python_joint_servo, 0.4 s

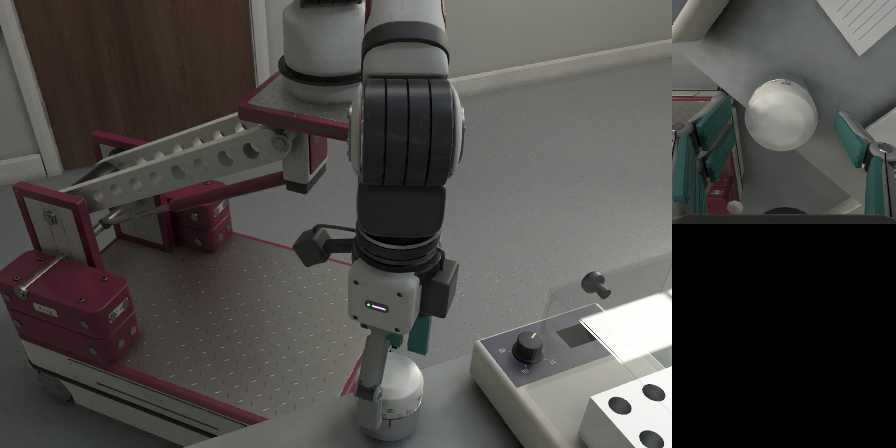R joints 54 52 -13 72 12 58 -69, 610 -564 62, 0 0 -100, 0 -100 0, 86. Torso joints 355. Camera 725 -945 521, -32 74 -59, 92 39 -1
arm.servo_j([0.943, 0.907, -0.236, 1.255, 0.218, 1.007, -1.208])
arm.gripper.move(0.086)
torso.move(0.355)

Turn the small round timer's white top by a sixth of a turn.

arm.servo_j([0.943, 0.912, -0.234, 1.262, 0.219, 0.995, -1.209])
arm.gripper.move(0.052)
